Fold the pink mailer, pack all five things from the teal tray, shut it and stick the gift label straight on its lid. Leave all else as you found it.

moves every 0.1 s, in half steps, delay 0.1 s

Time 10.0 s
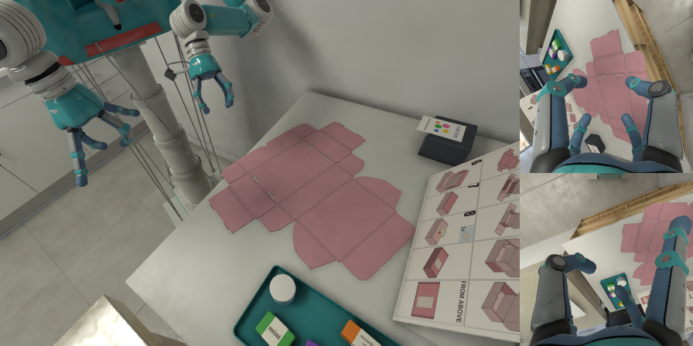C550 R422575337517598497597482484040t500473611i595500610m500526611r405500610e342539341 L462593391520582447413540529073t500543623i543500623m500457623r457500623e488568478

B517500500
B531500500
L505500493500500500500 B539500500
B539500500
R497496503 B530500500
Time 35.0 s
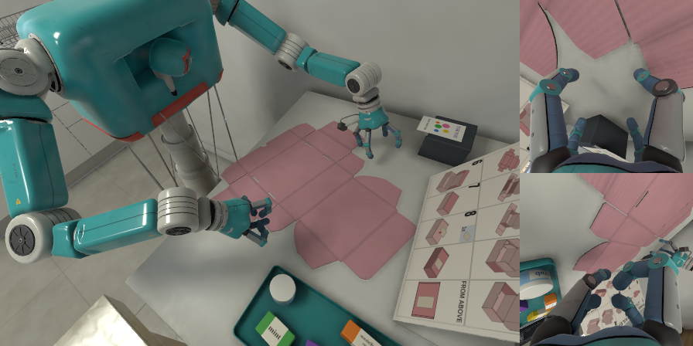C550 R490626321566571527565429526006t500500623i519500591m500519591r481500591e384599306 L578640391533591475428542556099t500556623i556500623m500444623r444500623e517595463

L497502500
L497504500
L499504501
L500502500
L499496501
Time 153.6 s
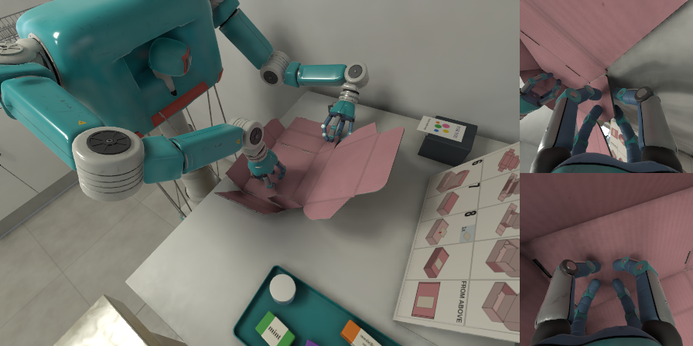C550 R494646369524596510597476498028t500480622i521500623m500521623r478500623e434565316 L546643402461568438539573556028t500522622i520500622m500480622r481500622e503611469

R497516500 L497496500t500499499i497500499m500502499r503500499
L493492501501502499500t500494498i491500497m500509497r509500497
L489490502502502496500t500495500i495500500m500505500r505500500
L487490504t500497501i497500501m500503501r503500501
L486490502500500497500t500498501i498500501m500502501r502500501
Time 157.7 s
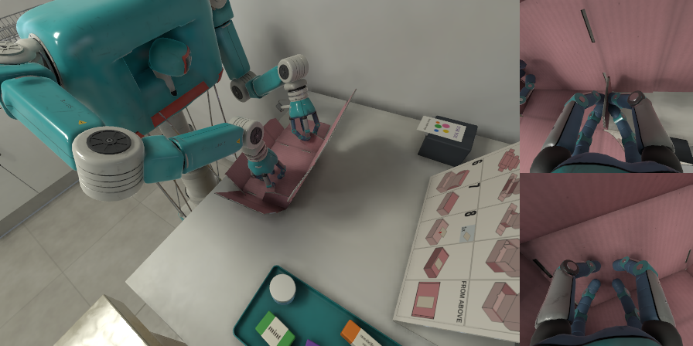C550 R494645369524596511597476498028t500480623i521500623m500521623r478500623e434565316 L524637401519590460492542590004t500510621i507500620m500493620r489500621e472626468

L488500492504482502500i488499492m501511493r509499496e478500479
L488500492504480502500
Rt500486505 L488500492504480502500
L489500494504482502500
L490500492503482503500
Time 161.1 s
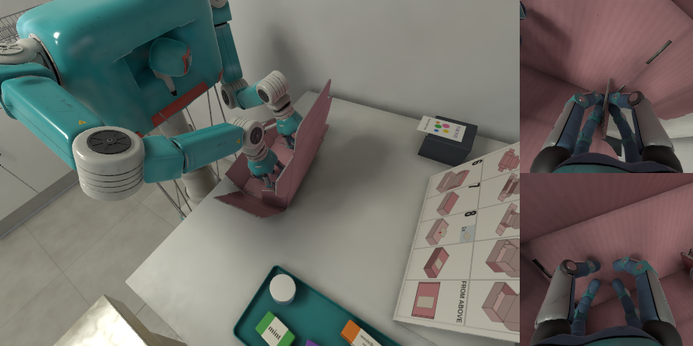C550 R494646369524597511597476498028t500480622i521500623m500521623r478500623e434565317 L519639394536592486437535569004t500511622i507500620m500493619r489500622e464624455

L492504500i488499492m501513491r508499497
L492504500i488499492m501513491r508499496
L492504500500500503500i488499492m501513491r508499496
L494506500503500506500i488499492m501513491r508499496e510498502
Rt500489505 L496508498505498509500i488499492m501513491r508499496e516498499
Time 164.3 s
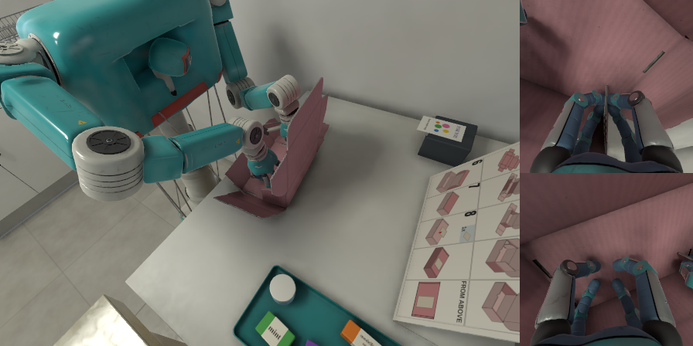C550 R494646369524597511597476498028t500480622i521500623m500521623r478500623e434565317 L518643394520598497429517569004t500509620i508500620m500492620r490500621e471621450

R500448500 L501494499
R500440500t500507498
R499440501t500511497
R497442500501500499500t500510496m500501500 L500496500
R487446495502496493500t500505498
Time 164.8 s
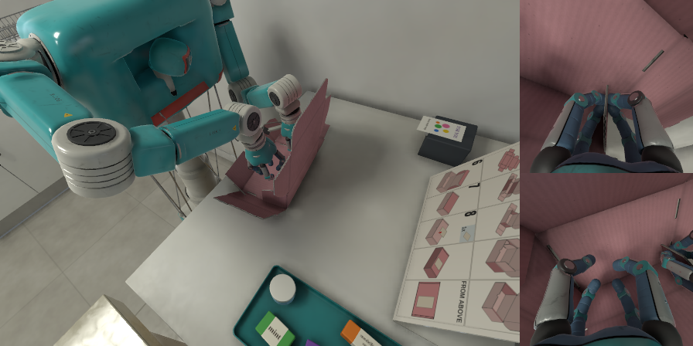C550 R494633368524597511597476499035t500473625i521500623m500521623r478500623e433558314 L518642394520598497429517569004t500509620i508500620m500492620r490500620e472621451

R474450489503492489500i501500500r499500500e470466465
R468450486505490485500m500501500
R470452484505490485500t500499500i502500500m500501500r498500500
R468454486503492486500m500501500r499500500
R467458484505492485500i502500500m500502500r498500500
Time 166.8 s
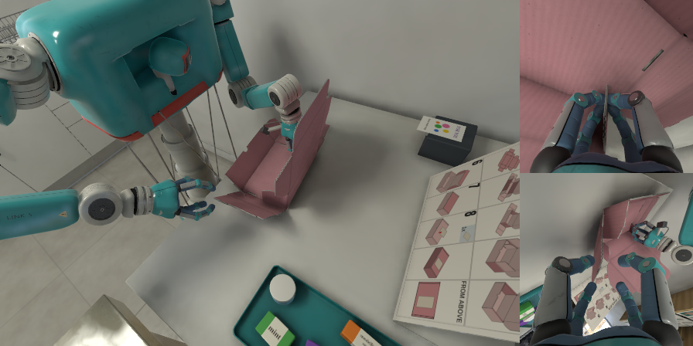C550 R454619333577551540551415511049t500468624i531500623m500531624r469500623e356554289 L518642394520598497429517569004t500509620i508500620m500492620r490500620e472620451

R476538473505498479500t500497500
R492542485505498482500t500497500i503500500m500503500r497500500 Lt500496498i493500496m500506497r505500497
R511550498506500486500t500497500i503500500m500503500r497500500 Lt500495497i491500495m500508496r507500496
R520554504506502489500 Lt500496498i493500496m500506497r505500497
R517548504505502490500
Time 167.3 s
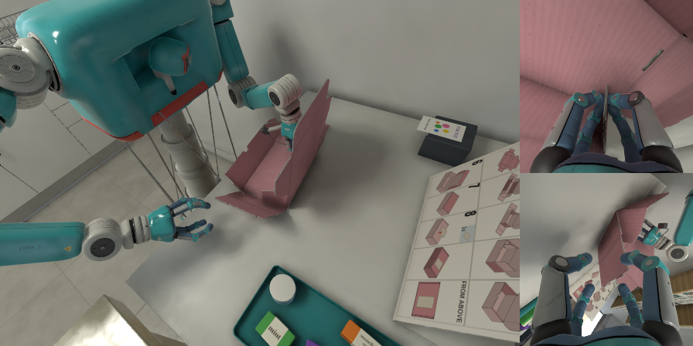C550 R453631329583535543536407507058t500464624i536500623m500536624r464500623e354570292 L518642394520598497429517569003t500509620i508500621m500492620r491500621e472620451

R510528502 Lt500496498i491500495m501508496r506500497
R504508502500500497500 Lt500494497i490500494m501509495r508500496
Lt500495498i491500495m501508496r506500497
Lt500497498i494500496m501505497r504500498
Rt500499500i501500500m500501500 Lm501505497
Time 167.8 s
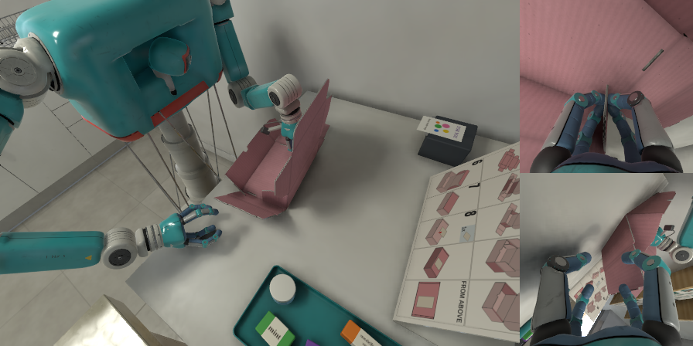C550 R455637329585531543532405505060t500463624i537500623m500536624r463500623e355574293 L518642394520598497429517569003t500509620i508500620m500492620r491500621e472620451

R503496506 Li493500496m501506496
R507494510 Li494500497m501506497
R508494512 Lm501505497
R508494512499500501500i501500500r499500500 Lm501505497
R508494512 Lm501506497
R508494512t500499500m500501500r498500500
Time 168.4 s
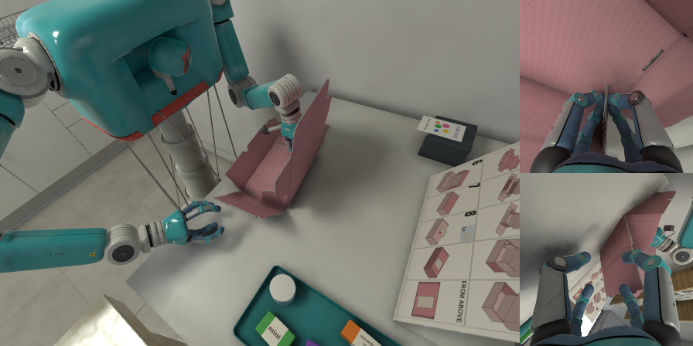C550 R456636331585532543533406505061t500463624i537500623m500537624r463500623e356576293 L518642394520598497429517569004t500509620i508500620m500492620r491500621e472620451

R506496513r499500500
R506494513t500496500i503500500m500504500r496500500
R506492513497500503500t500496500i504500500m500505500r496500500
R506490513493500504500m500504500
R508488515493498504500t500494500i506500500m500506500r494500500
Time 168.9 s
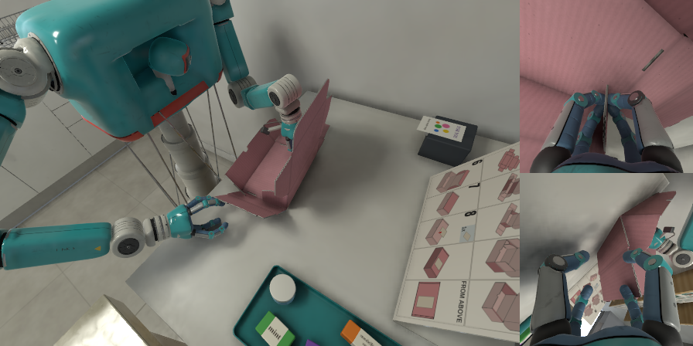C550 R459636335584534542534406507068t500459624i540500623m500541624r460500623e356577294 L518642394520598497429517569004t500509620i508500620m500492620r491500621e472620451

R506490516493498504500t500497500i504500500m500504500r496500500
R505490514491500502500t500493500i508500500m500508500r492500500
R504490513491500502500t500497500i504500500m500504500r496500500 Li493500496m501507496
R505488514493500504500t500492500i509500500m500508500r491500500 Lt500495498i491500495m501508495r506500497
R508490515493500504500t500496500i504500500m500504500r496500500 Lt500497499i494500497m501506497r503500498
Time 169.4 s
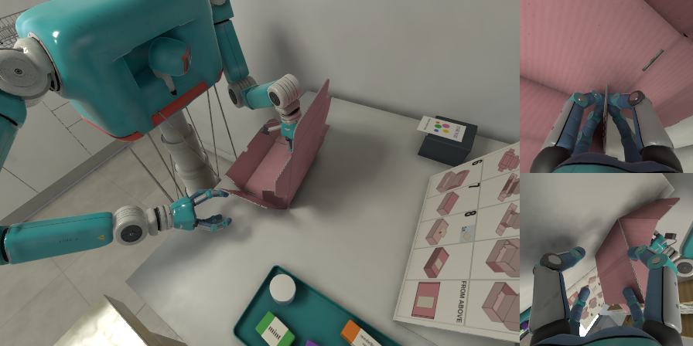C550 R460634338583540540537408514082t500452624i547500623m500547624r452500623e357579294 L518642394520598497429517569004t500509620i508500620m500492620r491500621e472620451

R506490516494500503500t500492500i508500500m500508500r492500500 Lm501506497
R506492516493500504500t500497500i504500500r497500500 Lt500496498i492500496m501507496r505500497
R505492517493500504500t500493500i507500500m500510499r493500500 Lt500495497i491500495m501509495r507500497
R505492514493500504500t500497500i503500500m500507499r497500500 Lt500496498i492500496m501508496r505500498
R504492516493498504500t500493500i507500500m500511499r493500500 Li494500497m501506497r503500499
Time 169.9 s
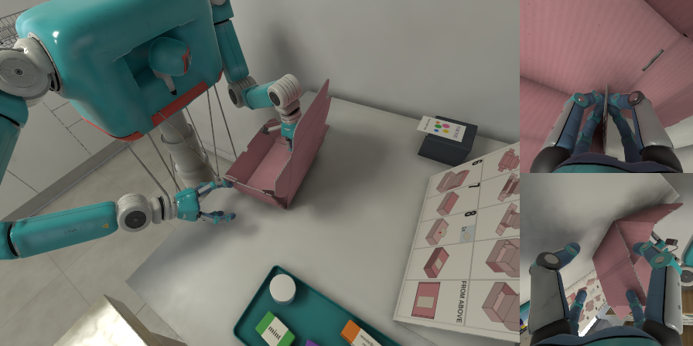C550 R462632342581544538540410520097t500445624i555500623m500555624r445500623e357581295 L518642394520598497429517569004t500509620i508500620m500492620r491500621e472620451

R506492516493498504500t500498500i503500500m500507499r497500500 Lt500497498m501506496
R505492514493500504500t500494500i507500500m500511499r493500500 Lt500496498i493500496m501507496r504499498
R504492513493500504500m500509498 Lt500495497i491500495m501508495r506499496
R502494509t500496499 Lt500494497i490500494m501510494r508500496
Lt500495498i492500495m502508495r506500497
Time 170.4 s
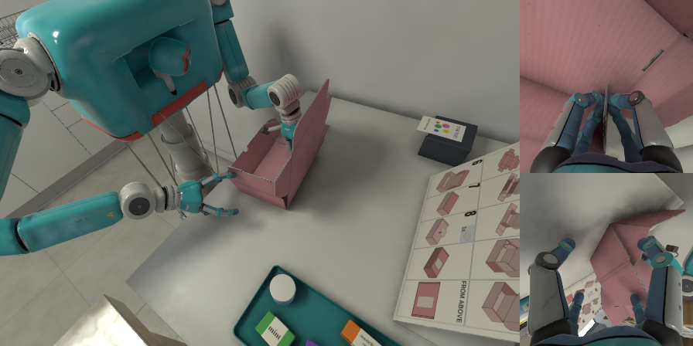C550 R463631346579550535543414526119t500436624i564500624m500568622r436500624e360583295 L518642394520598497429517569004t500509620i508500621m500492620r491500621e472620451

Rm500502500 Lt500497499i494500497m502506497r503499499
Rm500500501 Lt500496498i492500496m502507496r505499498
Rm500499500 Lt500497498i494499497m502506497r503499498
Rm500497501 L499502501t500496497i492500495m502508495r505499497
Rm500496501 L497506503t500497498i494499496m502506496r503499498
Rm500496501 L496510504t500496498i493499496m502507496r504499498
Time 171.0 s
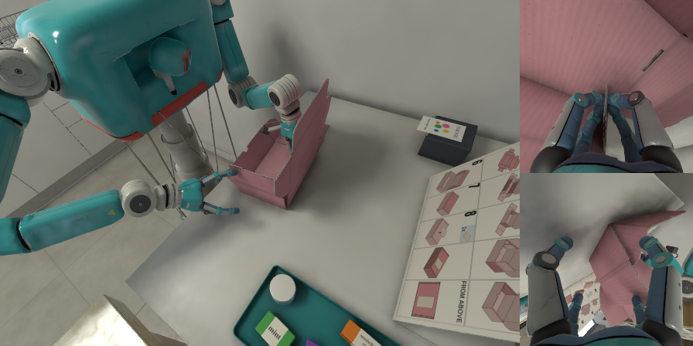C550 R464631346579550535543414526121t500435623i564500624m500569622r436500624e360583295 L518642394520598497429517569004t500509620i508500621m500492620r490500621e472621451

L496510504t500495497i492500495m502508495r506499497
Rm500497500 Lt500494497i490500495m502509495r507500497
Li490500494m502510494r508500496
Rm500499500 Lm502510494
Lm502510494
Lm502510494
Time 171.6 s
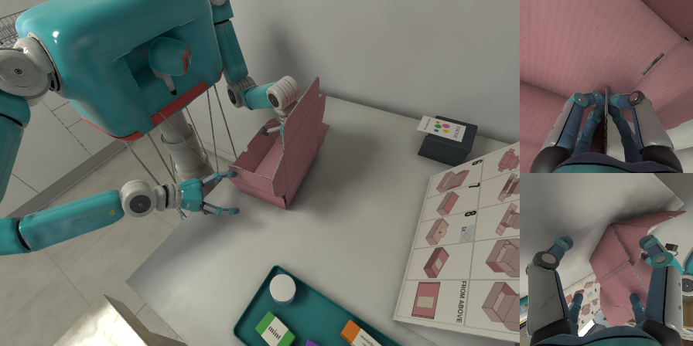C550 R464631346579550535543414526116t500436623i564500624m500564623r436500624e360583295 L518643394521598496429518569003t500509620i507500620m500492620r491500620e471621452

L499510501m502510494
L499514501m502510494
L499516501m502510495
L499518501m502510495
L497518503t500495498m500509495r510500494
hold
L497520503
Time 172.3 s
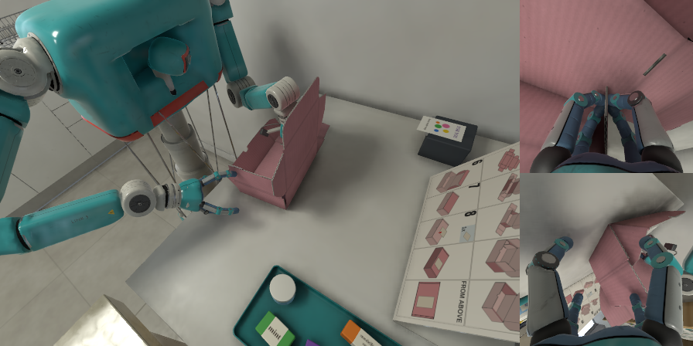C550 R463631346579550535543414526116t500436623i564500624m500564623r436500624e360583295 L518644394521598496430518568002t500508620i507500620m500493619r491500620e471621452

hold
hold
hold
L498520504
hold
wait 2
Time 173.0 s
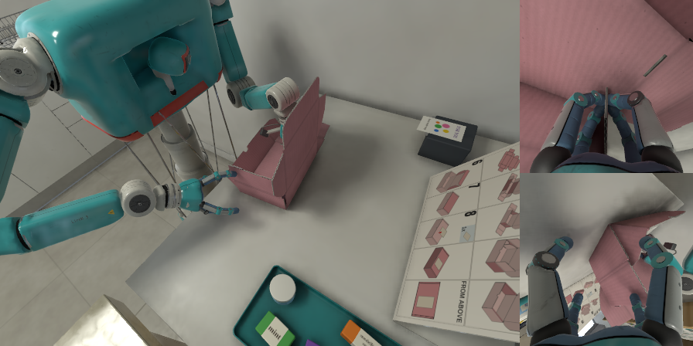C550 R463631346579550535543414526116t500436623i564500624m500564623r436500624e360583295 L518644394521598496430518569002t500508620i507500620m500492619r491500620e471621452

R504496504496500501500t500498500i502500499m500502500r498500499
R507494510494500503500t500497500i503500499m500503500r497500499 L499520501
R506494513493500504500i503500500r497500500
R508494512493500504500t500497500i503500500m500505500r497500500
R506494513493500504500
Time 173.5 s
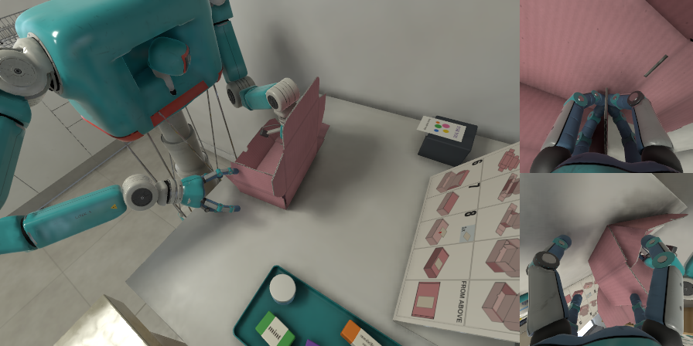C550 R464631348578554532545416530120t500432623i568500623m500566624r432500623e362585296 L518645394521598496429518568002t500508620i507500620m500492619r491500620e471621452

R506494513493500504500t500498500i502500500m500506499r498500500
R506494513494500505500m500506499 L498520504
R506494513494500505500
R506496513491500505500
R507498510491500505500m500503499
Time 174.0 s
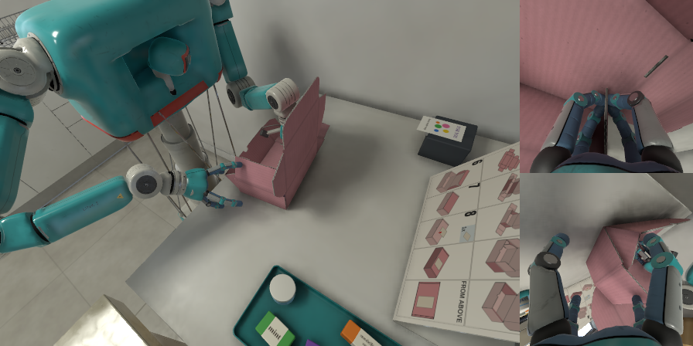C550 R465630351576558529549420535126t500430623i570500623m500571623r430500623e365586296 L518645394521598496429518568002t500508620i507500620m500492619r491500620e471621452

R505498512494500505500
R505498512494502505500e521504500 L498520504
R505498512493502507500m500501499
R505498512493500504500
R504498507496500504500m500500499
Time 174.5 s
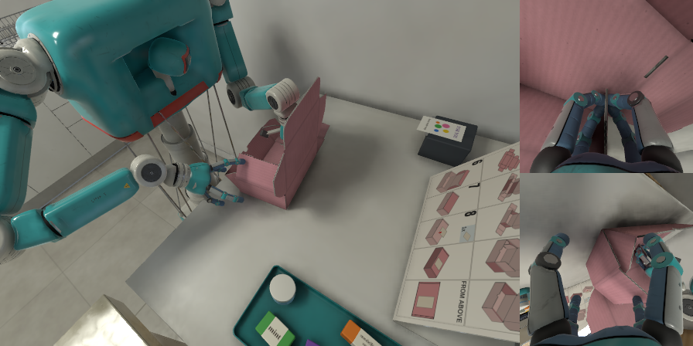C550 R467630354573564524552424539126t500430623i570500623m500571623r430500623e371588297 L518645394521598496430518569002t500508620i507500620m500492619r491500620e471622452

L500520503
hold
hold
R503502500496500498500m500499500
R504504502492502497500m500499501
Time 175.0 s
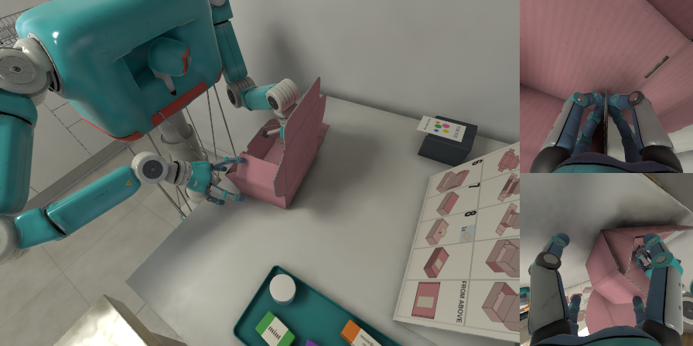C550 R467630354573564523553425540126t500430623i570500623m500572622r430500623e372588297 L518645394521598496430518569002t500508620i508500620m500492619r491500620e471622452

R504506502489504497500 L498520504
R504506502489504497500m500497502
R504508502490502498500m500496502
R506510500490502498500m500495502
R507510499489504497500i495500502m500494502 L500520503
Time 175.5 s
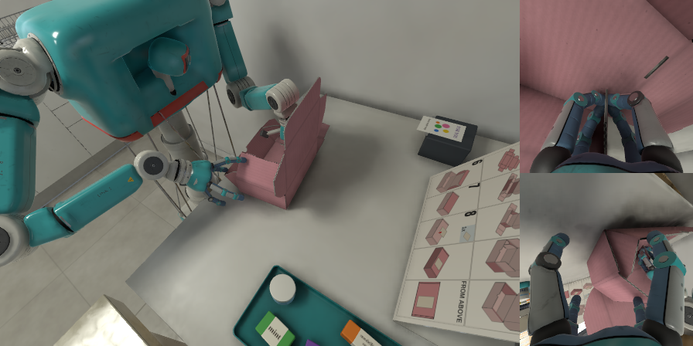C550 R467631355576563517552427544126t500430623i576500621m500573622r430500623e372593300 L518645394522598496430519569002t500508620i507500620m500492619r491500620e471622453

R507510499487506498500t500502501i491500503m500493502r502500501 L500522503
R511508501t500505501i486500505m500491503r507500502
R517508501496504504500t500511503i476500508m500482505r517500504
R518506499497504506500t500520503i461500508m500468505r531500503
R517506498495506507500t500522502i455500507m500464503r533500501
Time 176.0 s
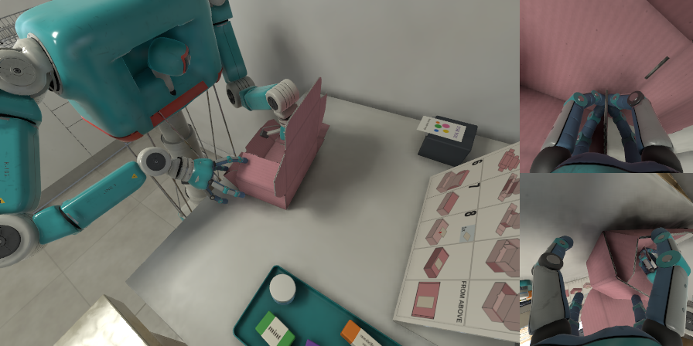C550 R468632356575564515553428545116t500437625i578500619m500567624r440500626e373595301 L517646394522598496430519569002t500508620i507500620m500492619r491500620e471622453

R519508497495508507500t500524499i447500503m500458498r536500495 L500522503
R523512493495508507500i451500501m500469496r524500495
R520508501498506507500t500483497i509500497m500520495r473500497 L497518500
R513506499498506507500t500487498i516500497m500520495r475500500 L499518501
R513504502500504508500t500482498i530500496m500532494r469500499
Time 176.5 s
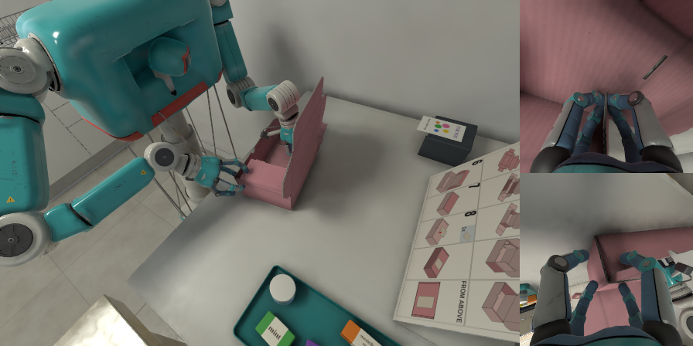C550 R471633357572569512559431542087t500448625i547500625m500549625r456500625e380595302 L518647394521598496429518568002t500508620i508500620m500493619r490500620e471622453

R511500503501502507500t500500499i508500498m500514495r492500498 L499520501
R511498503501502507500t500497500i505500500m500512496r493500499
R511498503501502507500t500501499i496500500m500502498r500500499
R511498503502502509500m500499500
R508500503502502509500t500503500i496500500m500491503r503500500
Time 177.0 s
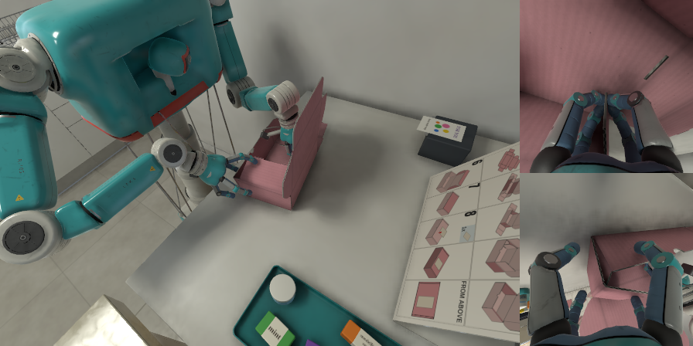C550 R474633358567573512564435540106t500446623i555500623m500565619r446500623e385595303 L518647394522598496429518568002t500508620i508500620m500493619r490500620e471622453

R507502505502502509500t500504500i495500500m500487504r505500500 L497520503
R507504505502502509500t500511500i485500500m500476504r516500500
R506504503502502509500t500520498i472500497m500464499r528500496
R507504502502502509500t500529494i459500490m500450491r540500489 L499520501
Rt500521495i465500491m500457491r530500491
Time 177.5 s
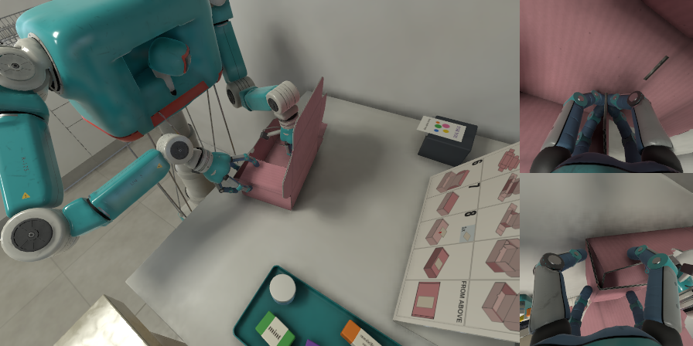C550 R475634360562577514569438537067t500466621i542500623m500546623r466500622e389595303 L518647394522598496429519568002t500508620i508500620m500493619r490500620e470622453

Rt500485502i508500500m500503501r483500501 L499522501
Rt500475504i514500500m500510501r475500502
Rt500473503i517500500m500512502r470500502
Rt500491500i510500500m500509501r488500500
Rt500500499i501500500m500504500r500500499 Lt500495498i487500493m500512494r513500493
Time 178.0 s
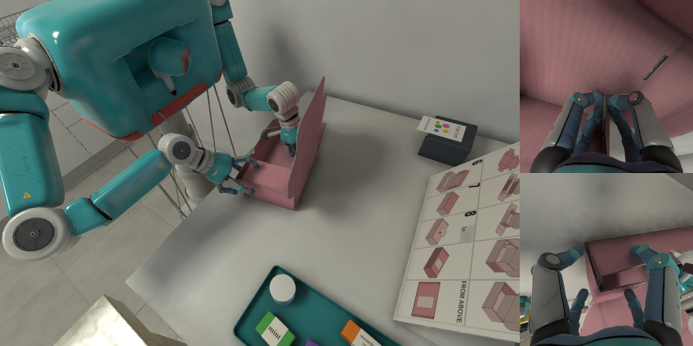C550 R475634360562577514569438537090t500448623i551500623m500551623r447500623e389595303 L518647394521598496429518568001t500507619i508500620m500493619r490500620e471622453

Rr505500500 Lt500490494i480500487m500518488r520500487
Rt500502500i497500500r504500500 L497522503t500489493i479500486m500519487r521500486
Ri498500500m500498500
Rm500497500
Rm500496500r501500500 L496524501
hold
Rm500495500
Rm500495501
Rt500503500i496500500m500498501r504500500
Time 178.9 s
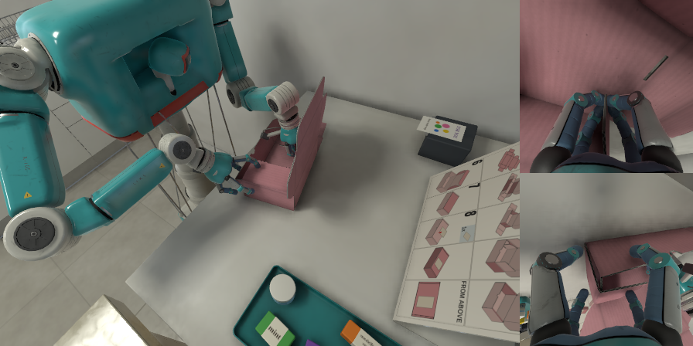C550 R475634360562578513570438537089t500450623i550500623m500553623r451500623e390595303 L518647394522597496429519568001t500507619i507500619m500493619r490500620e470622453

R501500499499500499500t500502500m500495500r505500500
R501502499497500497500t500505500i490500500m500489500r510500500
R501504499497502497500
R501504499496502496500t500505500i492500500m500488500r507500500
R501504499496502496500
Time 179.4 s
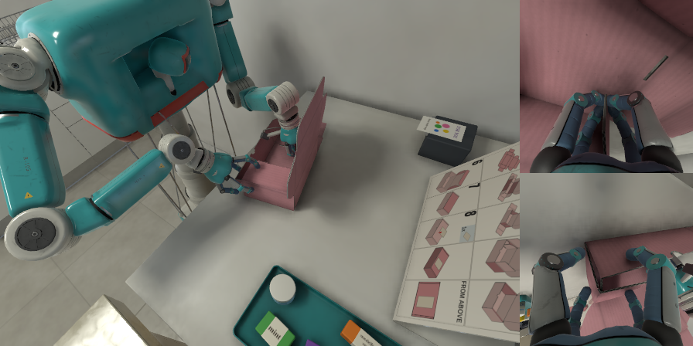C550 R476634360564576512568437537083t500455623i542500623m500551623r459500623e388596304 L518647394522597496429519568001t500507619i507500619m500493619r490500620e470622453

R503504497497502497500
R502504496497500497500
R502506496496500496500
R503506494494502497500
R504508496493504498500
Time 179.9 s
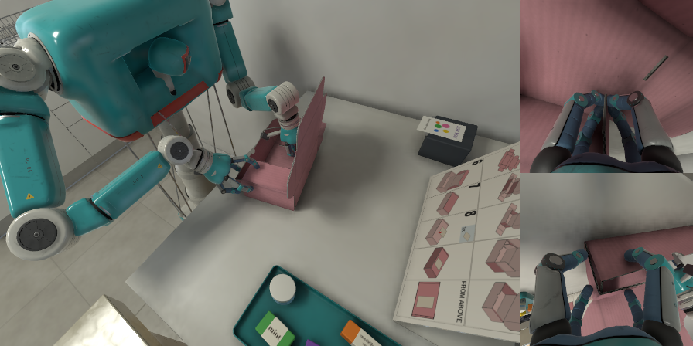C550 R476635360568573510565435539079t500458623i541500623m500550623r462500623e387598305 L518647394522597496429519568001t500507619i507500619m500493619r490500620e470622453

R504508496492502500500
R505508493492502500500
R506510495492502500500
R506510495493504498500
R505510493
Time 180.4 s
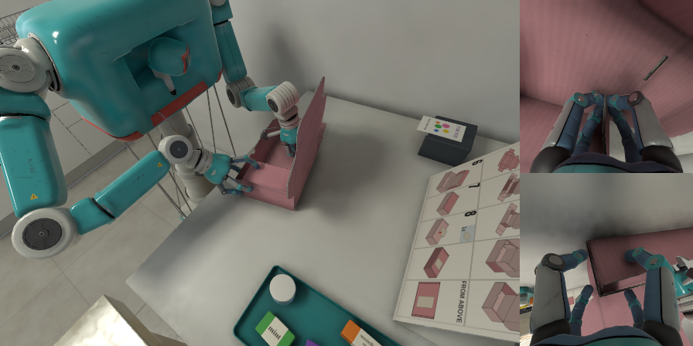C550 R476635360570571505563435542079t500458623i542500623m500550623r462500623e387600307 L518647394522597496429519568001t500507619i507500619m500493619r490500620e470622453

R505508493497502503500
hold
Ri496500499
hold
hold
hold
Ri496500500
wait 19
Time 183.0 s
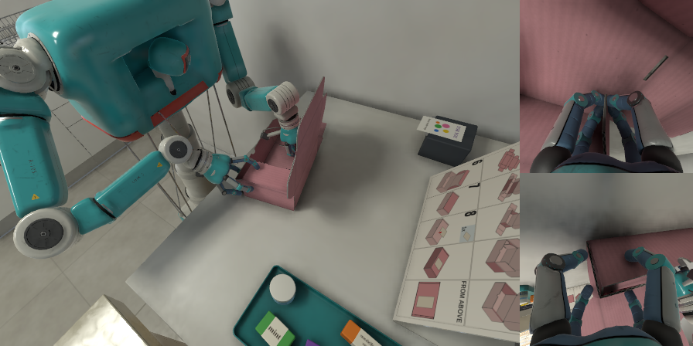C550 R476636359571570504563434542080t500458623i542500623m500550623r462500623e386600307 L518647394522597496429519568001t500507619i507500619m500493619r490500620e470622453

hold
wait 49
R505506493503500503500
R503502492507500502500
R503500489510498502500
R502498487511498501500
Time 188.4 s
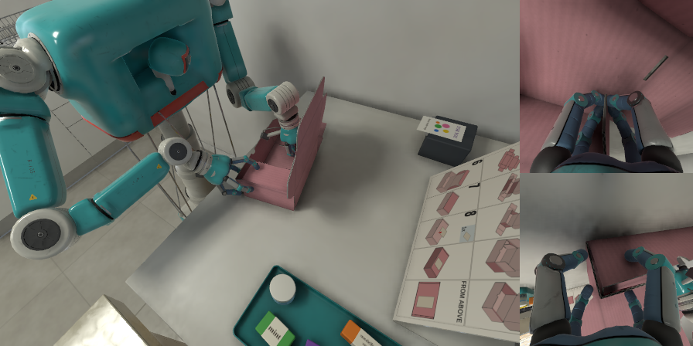C550 R476636359571570508562433540079t500458623i542500623m500550623r462500623e385599305 L518647394522597496429519568001t500507619i507500619m500493619r490500620e470622453

R501496489510498499500
R502494490511498498500
R502492490513496499500i497500500m500493500r499500500
R500492492511496498500t500497500i501500500m500498500r495500500
R500492494511498498500t500496500i504500500m500502500r492500500
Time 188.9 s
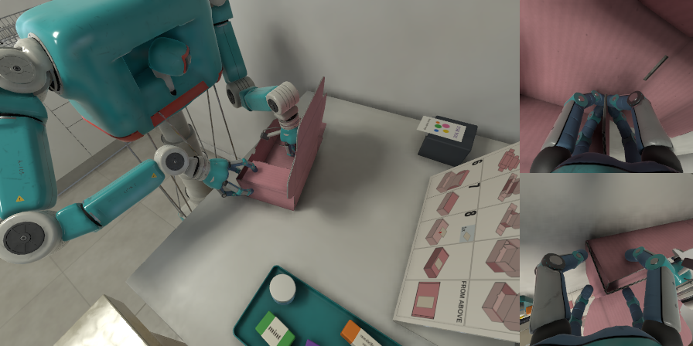C550 R475635358571568517560428535073t500458623i542500623m500544623r462500623e381596303 L518647394522597496429519568001t500507619i507500619m500493619r490500620e470622453

R502494496511498498500i504500500
R504494496510496499500i503500500m500503500
R506496495506496500500i502500500
R509498495503496503500m500501500
R509496495503496503500
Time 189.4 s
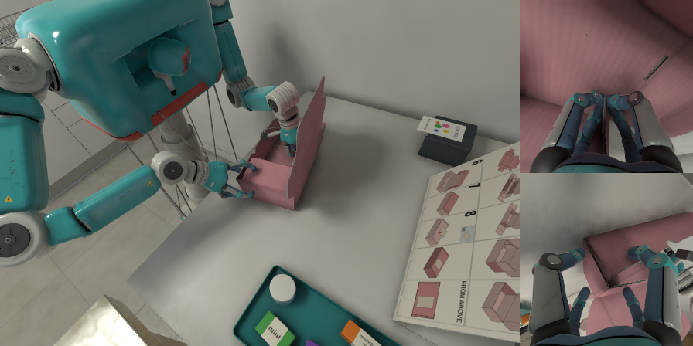C550 R476634357572565525558424530079t500454623i548500623m500546623r454500623e379594301 L518647394522597496429519568001t500507619i507500619m500493619r490500620e470622453

R509496495503496500500
R509498495503496500500i498500500
R509498495500496503500i497500500
R509496498500496503500
R509496498500496503500i496500500
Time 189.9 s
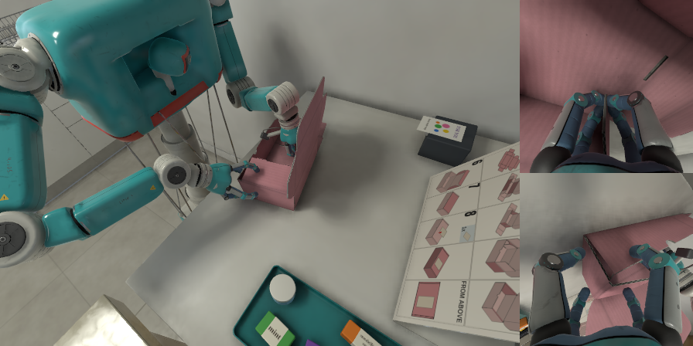C550 R478634356569566529558425532079t500454623i549500623m500547623r454500623e383590299 L518647394522597496429519568001t500507619i507500619m500493619r490500620e470622453

R509498498498496504500i495500500
R510498496498496504500
R510496496500496503500i494500500
hold
R503498497
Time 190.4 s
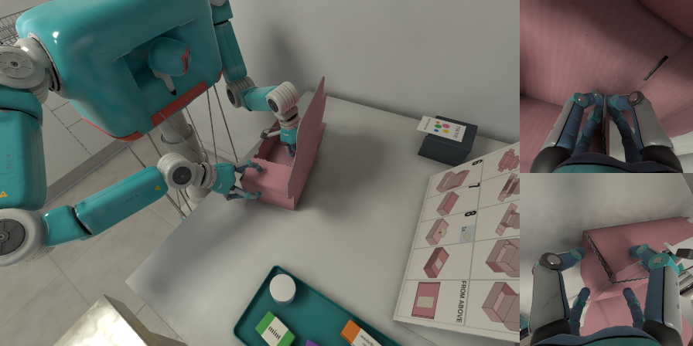C550 R479633356566568531558427535080t500454623i548500623m500547623r454500623e386587297 L518647394522597496429519568001t500507619i507500619m500493619r490500620e470622453

Ri494500500
hold
R503500497500500503500i494500499
R504502499498496504500i494500499m500499500
R506504500494494505500
R507506502493494507500
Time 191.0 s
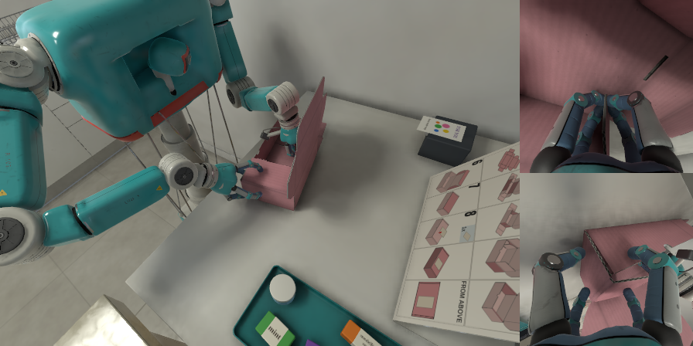C550 R480634355565569532559428537080t500454623i546500623m500547623r454500623e387586297 L518647394522597496429519568001t500507619i507500619m500493619r490500620e470622453

R507508502493496507500i495500500
R507510502494494508500e526486498
R507510502494494508500e528484498
R507510502491496508500m500498500
R506510500492496510500i497500501
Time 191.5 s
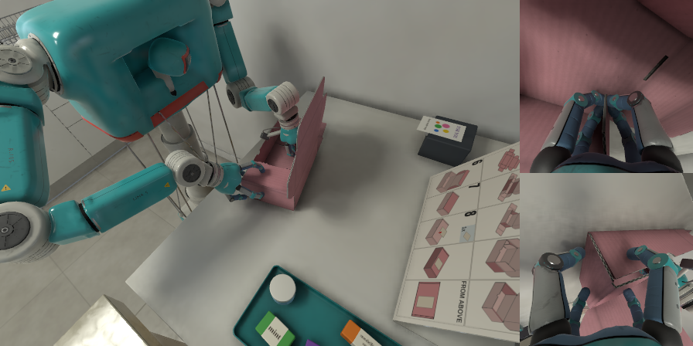C550 R481636356558575530561435545080t500454623i545500622m500547623r454500623e393582297 L518647394522597496429519568001t500507619i507500619m500493619r490500620e470622453

R506510500492494510500
R504510499492496510500
R504510499492496510500m500498501
R503510500492496510500i497500500m500497501
R503510500491496511500
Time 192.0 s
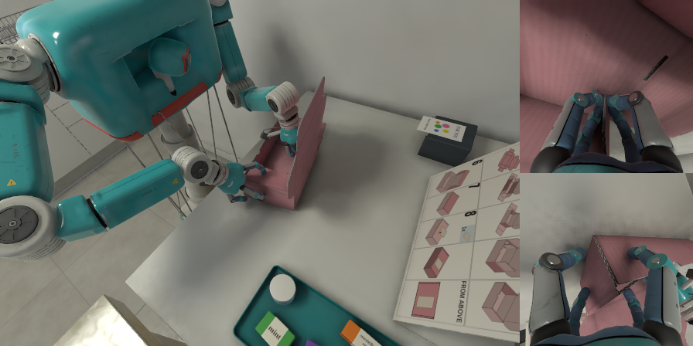C550 R481637356552581528563441550081t500454623i546500623m500548623r454500623e397580297 L518647394522597496429519568001t500507619i507500619m500493619r490500620e470622453

R503510500491496511500
R503508500492496510500
R500508500492496510500m500496500
R500510500492498510500m500495500
R500510497492498510500i498500500
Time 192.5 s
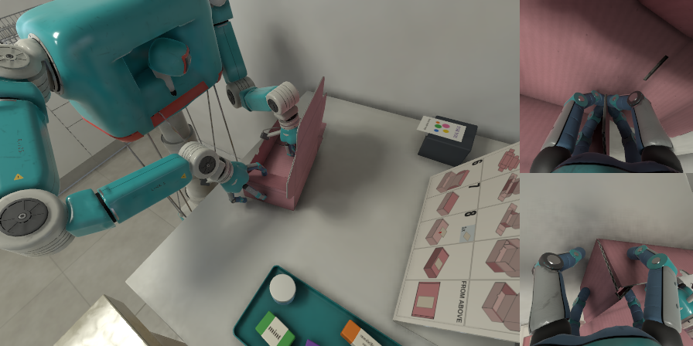C550 R481639356544586524566451557081t500454623i546500623m500548623r454500623e403577298 L518647394522597496429519568001t500507619i507500619m500493619r490500620e470622453

hold
Rm500495500
R501502499
hold
Rt500501500m500496500r501500500
R500502500500502503500t500505500i493500500m500492500r507500500
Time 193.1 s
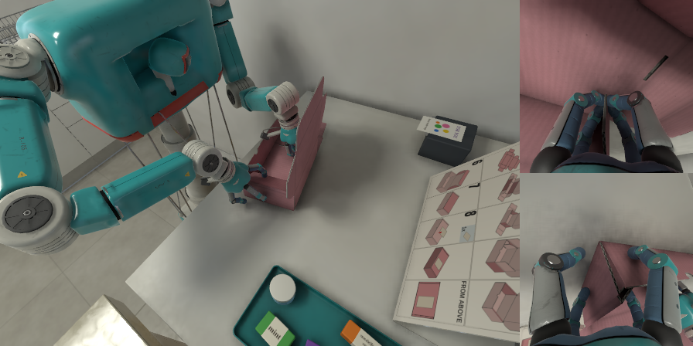C550 R481640356542588523567453558080t500454623i547500623m500547623r454500623e404577298 L518647394522597496429519568001t500507619i507500619m500493619r490500620e470622453

R500502500498504504500t500509499i487500499m500487499r513500499
R500502500498504504500t500511499i482500498m500482498r517500498
R500502500500506506500t500506499i487500498m500487498r509500498
R500500500501506504500t500497501i498500500m500498500r497500500
R500500500500504503500t500496501i497500500m500499501r497500501
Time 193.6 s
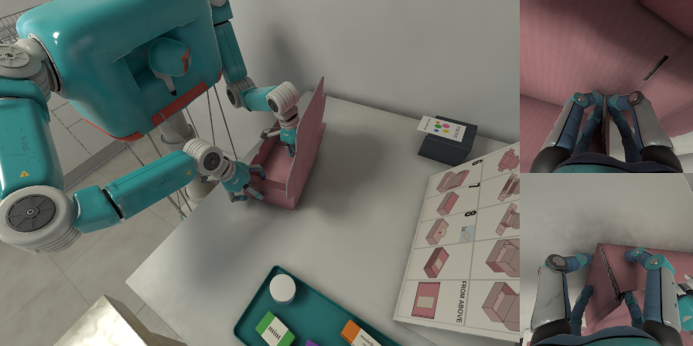C550 R480640356540589521571455555062t500464622i541500623m500540622r463500623e405577299 L518647394522597496429519568001t500507619i507500619m500493619r490500620e470622453

R500500500500504503500r497500501
R500498500501506504500t500501500i498500500m500499500r501500500
R500498500500506506500t500505499i493500499m500493499r508500499
R501500501500506506500t500509499i487500498m500487498r513500498
Rt500511497i483500496m500482496r516500496
